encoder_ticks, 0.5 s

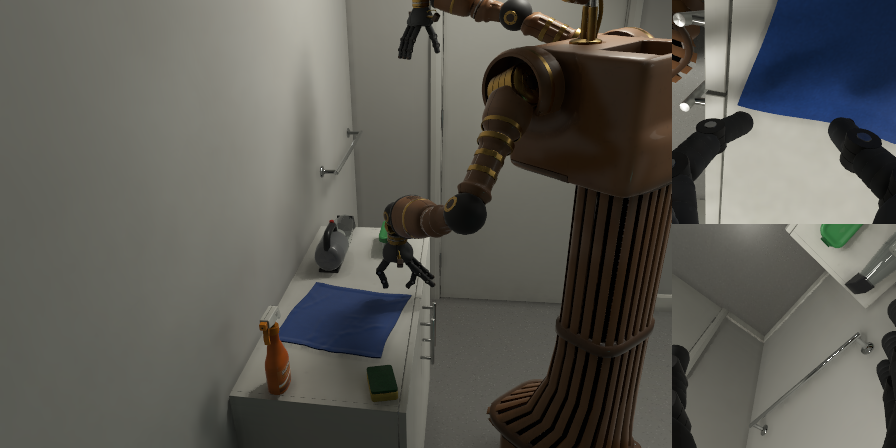R joints 110 -22 7 8 -115 -65, 666 31 663, 0 0 -100, 0 100 0, 126, tips 0 -75 145, 23 74 147, 0 74 147, -23 74 147. L joints -29 46 106 -139 74 64, 296 447 51, 0 0 -100, 62 78 0, 51, tips 0 40 145, 23 -102 130, 0 -29 147, -23 -102 130. Torso joints 945. Camera -882 1377 946, 78 -47 -41, -55 -84 -7
3300,1793,2123,2142,739,1306,126,0,-75,145,23,74,147,0,74,147,-23,74,147,1724,2572,3259,470,2885,2772,51,0,40,145,23,-102,130,0,-29,147,-23,-102,130,945

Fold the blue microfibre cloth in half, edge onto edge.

3301,1793,2122,2143,740,1306,126,0,-75,145,23,74,147,0,74,147,-23,74,147,1722,2568,3258,466,2884,2771,37,0,31,145,23,-102,130,0,-25,146,-23,-102,130,945
